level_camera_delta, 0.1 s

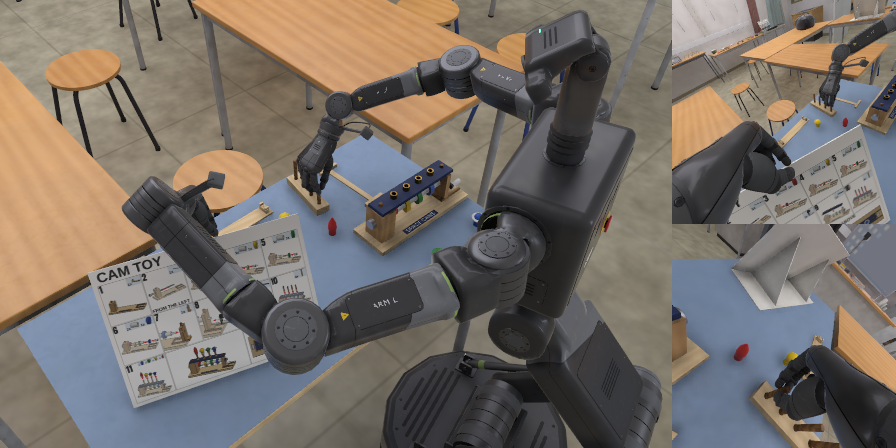R -48 1060 1168, 1 100 -1, -66 0 -75, 3, tips 15 38 124, 21 56 125, 4 56 125, -10 40 66, -22 40 60. L -240 825 797, 33 94 10, 29 0 -96, 0, tips 15 -38 125, 16 -55 126, 6 -43 74, -10 -40 66, -21 -39 59. Base. Camera 1878, 0 72 70, 100 0 0

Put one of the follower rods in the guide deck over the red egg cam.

R500498500500500500498t499503500i500501500m500498499r500500500l500500500 L500500500t500500500i501500500m500500500r500501499l500500500 B500500500
